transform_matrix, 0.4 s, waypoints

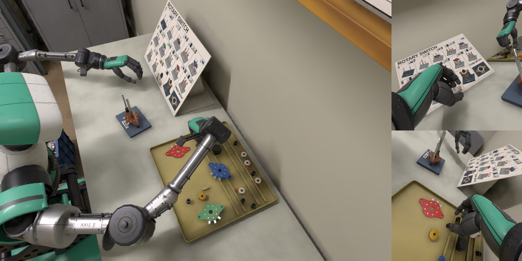R 663 -155 59, 0 0 -100, 6 100 0, 14, tips 15 27 125, 15 67 125, 6 44 74, -10 40 66, -21 39 59. L 569 224 78, 50 -43 -75, -75 22 -63, 20, tips 15 -30 124, 21 -64 125, 4 -65 125, -12 -65 122, -27 -67 109. Base. Camera 432 -577 806, 27 51 -82, 89 -45 2
right matrix: -0.998 0.065 -0.002 0.663 0.065 0.998 0.001 -0.155 0.002 0.001 -1.000 0.059; gripper: 0.014; thumb: 0.015 0.027 0.125; index: 0.015 0.067 0.125; middle: 0.006 0.044 0.074; ring: -0.010 0.040 0.066; little: -0.021 0.039 0.059
left matrix: -0.433 -0.747 0.504 0.569 -0.876 0.218 -0.431 0.224 0.212 -0.628 -0.749 0.078; gripper: 0.020; thumb: 0.015 -0.030 0.124; index: 0.021 -0.064 0.125; middle: 0.004 -0.065 0.125; ring: -0.012 -0.065 0.122; little: -0.027 -0.067 0.109
base: 0.000 0.000 0.000

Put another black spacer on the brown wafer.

right matrix: -0.998 0.059 -0.001 0.671 0.059 0.998 0.003 -0.163 0.001 0.003 -1.000 0.040; middle: 0.006 0.043 0.074
left matrix: -0.433 -0.747 0.503 0.569 -0.876 0.217 -0.431 0.224 0.213 -0.628 -0.749 0.078; thumb: 0.015 -0.029 0.124; middle: 0.004 -0.064 0.125
